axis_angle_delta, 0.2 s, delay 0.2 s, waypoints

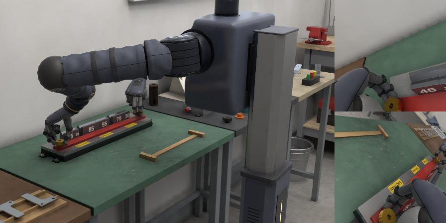R 541 -229 60, 0 -1 -100, -34 94 -1, 22, tips 14 28 124, 24 66 125, 6 66 124, -10 41 58, -21 40 52. L 565 200 60, -1 1 -100, -94 -35 1, 23, tips 15 -27 124, 24 -65 125, 6 -65 124, -9 -40 58, -21 -41 52. Base. Camera -629 1330 689, 53 -79 -31, -83 -56 1

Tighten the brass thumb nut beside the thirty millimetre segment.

right position: -0.1 0.2 0.0; rotation: 0.01 0.00 -1.00 43.3; gripper: 0.8; thumb: 0.3 2.1 -0.7; index: -0.1 -0.8 -0.2; middle: -0.1 -0.7 -0.2; ring: 0.0 0.1 -0.2; little: 0.0 0.1 -0.1
left rotation: -0.02 0.00 -1.00 43.3; gripper: 0.7; thumb: 0.1 -1.8 -0.5; index: -0.1 0.7 -0.2; middle: 0.0 0.5 -0.2; ring: -0.1 -0.2 -0.2; little: 0.0 0.0 -0.1
base: 0.1 0.0 0.0
